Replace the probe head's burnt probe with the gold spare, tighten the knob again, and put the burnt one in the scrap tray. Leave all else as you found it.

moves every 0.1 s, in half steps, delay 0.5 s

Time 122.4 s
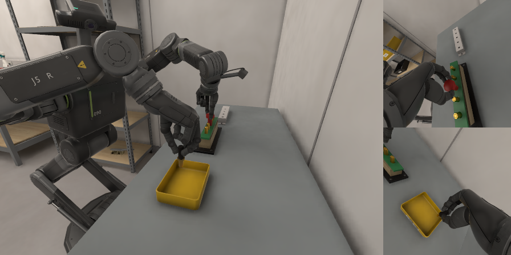C524 R495552335499600500600501509004t515537624i523557625m506555626r490543556l478542551e401526306 L519560416499600500496499400027t516474624i525432625m507432625r490460562l479461556e480500457

L501500501499616499500t502475492i496514496m500511496
L500500500497618500500t503476492i497513496m501510496r500499499l500499499e510520612
L499500501499616501500t503477493i497512497r500499499l500499499
L499500501500618500500
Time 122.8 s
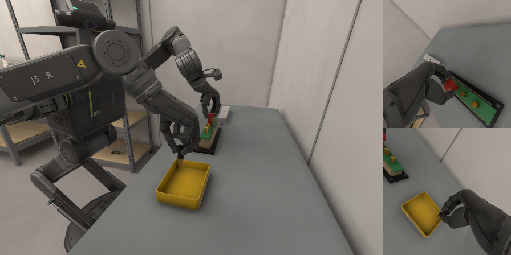C524 R495552336500600500600500509004t515537624i523557625m506555626r490543556l478542551e401526306 L518560416499600500425499433026t516474624i526432625m506433625r490460559l479460553e481492471

L497500500499612499500t503471490i497515495m500513495r499499499e511554589
L497500500499604499500t504467487i497517494m500515494r499499499
L497500500497596500500t504465486i497518494m500516494
L497498500499592501500t504463485i496519494m501517493r500499499
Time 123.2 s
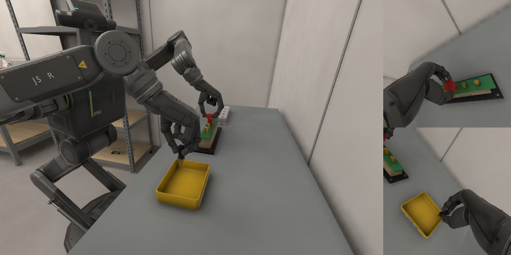C524 R495552336499600500600501509004t515537624i523557625m506555626r490543556l478542551e401526306 L519560416499600500400499507027t515475624i525432625m505433625r490459557l478459552e483494493

Re500500500 L497498500500592500500t505462484e529590511
L496498498500594500500t505463485e539612485
L497498500499602499500t504465486i497518494m500516494r500499500e538610464
L497500500500610500500t504467487i497517494m500515494
